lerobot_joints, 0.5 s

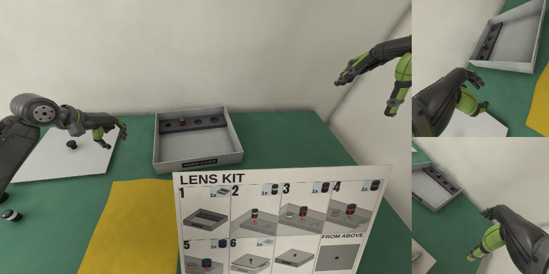R joints 91 77 -46 112 -86 96 -159, 396 -350 338, 1 1 -100, 97 25 1, 96, tips 15 -12 123, 21 106 124, 4 106 125, -13 107 122, -28 104 102. L joints 36 56 -20 107 71 -79 -6, 487 300 108, 0 0 -100, -83 56 0, 39, tips 15 -20 124, 24 -73 125, 6 -74 125, -10 -40 66, -21 -39 60. Torso joints 381. Base. Camera 101 -3 530, 68 -2 -73, -3 -100 0
{"right_j1.pos": 91.4, "right_j2.pos": 77.5, "right_j3.pos": -46.4, "right_j4.pos": 112.1, "right_j5.pos": -85.5, "right_j6.pos": 95.9, "right_j7.pos": -158.8, "right_grip.pos": 100, "right_thumb_x.pos": 15.0, "right_thumb_y.pos": -12.0, "right_thumb_z.pos": 123.1, "right_index_x.pos": 21.1, "right_index_y.pos": 105.7, "right_index_z.pos": 124.2, "right_middle_x.pos": 4.0, "right_middle_y.pos": 106.2, "right_middle_z.pos": 125.3, "right_ring_x.pos": -12.5, "right_ring_y.pos": 106.7, "right_ring_z.pos": 121.6, "right_little_x.pos": -28.1, "right_little_y.pos": 104.4, "right_little_z.pos": 102.2, "left_j1.pos": 36.2, "left_j2.pos": 56.1, "left_j3.pos": -20.3, "left_j4.pos": 106.5, "left_j5.pos": 71.3, "left_j6.pos": -79.0, "left_j7.pos": -5.5, "left_grip.pos": 40, "left_thumb_x.pos": 14.8, "left_thumb_y.pos": -19.8, "left_thumb_z.pos": 123.9, "left_index_x.pos": 24.2, "left_index_y.pos": -73.4, "left_index_z.pos": 125.0, "left_middle_x.pos": 6.2, "left_middle_y.pos": -73.7, "left_middle_z.pos": 125.5, "left_ring_x.pos": -9.7, "left_ring_y.pos": -40.3, "left_ring_z.pos": 66.0, "left_little_x.pos": -21.1, "left_little_y.pos": -38.9, "left_little_z.pos": 59.7, "t1.pos": 381.2, "forward.pos": 0.0, "left.pos": 0.0, "turn_left.pos": 0.0}

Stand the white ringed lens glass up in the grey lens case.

{"right_j1.pos": 91.5, "right_j2.pos": 77.3, "right_j3.pos": -46.4, "right_j4.pos": 112.0, "right_j5.pos": -85.6, "right_j6.pos": 96.0, "right_j7.pos": -158.8, "right_grip.pos": 100, "right_thumb_x.pos": 14.9, "right_thumb_y.pos": -11.9, "right_thumb_z.pos": 123.1, "right_index_x.pos": 21.1, "right_index_y.pos": 105.6, "right_index_z.pos": 124.2, "right_middle_x.pos": 3.9, "right_middle_y.pos": 106.2, "right_middle_z.pos": 125.3, "right_ring_x.pos": -12.6, "right_ring_y.pos": 106.7, "right_ring_z.pos": 121.6, "right_little_x.pos": -28.2, "right_little_y.pos": 104.3, "right_little_z.pos": 102.2, "left_j1.pos": 1.8, "left_j2.pos": 76.0, "left_j3.pos": 5.6, "left_j4.pos": 113.6, "left_j5.pos": 82.8, "left_j6.pos": -65.4, "left_j7.pos": -5.5, "left_grip.pos": 40, "left_thumb_x.pos": 14.8, "left_thumb_y.pos": -19.9, "left_thumb_z.pos": 124.0, "left_index_x.pos": 24.4, "left_index_y.pos": -74.2, "left_index_z.pos": 125.1, "left_middle_x.pos": 6.2, "left_middle_y.pos": -73.7, "left_middle_z.pos": 125.4, "left_ring_x.pos": -9.7, "left_ring_y.pos": -40.4, "left_ring_z.pos": 66.2, "left_little_x.pos": -20.8, "left_little_y.pos": -38.8, "left_little_z.pos": 59.7, "t1.pos": 380.7, "forward.pos": -0.2, "left.pos": 0.2, "turn_left.pos": 0.0}
